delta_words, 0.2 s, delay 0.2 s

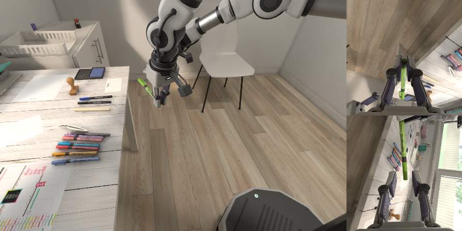R -75 309 557, -54 37 -76, -23 -93 -29, 30. L -33 329 432, -10 98 16, -81 2 -59, 10. Camera 1234, 2 67 74, 100 -2 0

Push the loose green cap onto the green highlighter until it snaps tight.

R right 20 up 13 away 28 tipaway 0 L left 51 down 20 near 31 tipnear 2 ccw 15 tipright 2 close 4
